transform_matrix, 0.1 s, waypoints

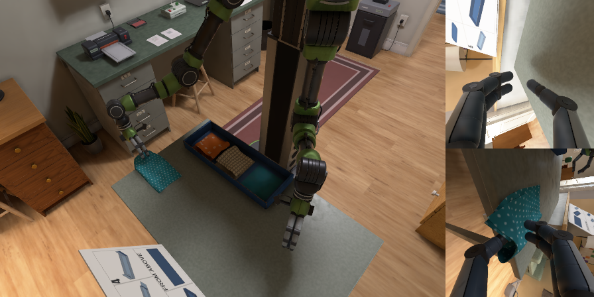R 651 -175 31, 5 86 -52, 4 51 86, 15, tips 0 -16 145, 12 15 147, -12 15 147. L 534 534 121, 83 37 -42, -38 -17 -91, 22, tips 0 20 146, 12 -19 147, -12 -19 147. Base. Camera 848 657 950, -39 -51 -77, -74 67 -7
right matrix: -0.998 0.038 0.048 0.651 0.061 0.515 0.855 -0.175 0.007 0.857 -0.516 0.031; gripper: 0.015; thumb: 0.000 -0.016 0.145; index: 0.012 0.015 0.147; middle: -0.012 0.015 0.147
left matrix: 0.407 -0.381 0.830 0.534 -0.914 -0.172 0.369 0.534 0.002 -0.908 -0.418 0.121; gripper: 0.022; thumb: 0.000 0.020 0.146; index: 0.012 -0.019 0.147; middle: -0.012 -0.019 0.147
base: 0.000 0.000 0.000

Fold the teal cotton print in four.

right matrix: -0.999 0.024 0.045 0.652 0.050 0.512 0.858 -0.176 -0.002 0.859 -0.512 0.029; gripper: 0.003; thumb: 0.000 -0.011 0.146; index: 0.012 0.008 0.147; middle: -0.012 0.008 0.147
left matrix: 0.401 -0.380 0.834 0.535 -0.916 -0.174 0.361 0.534 0.008 -0.909 -0.418 0.122; gripper: 0.023; thumb: 0.000 0.021 0.146; index: 0.012 -0.020 0.147
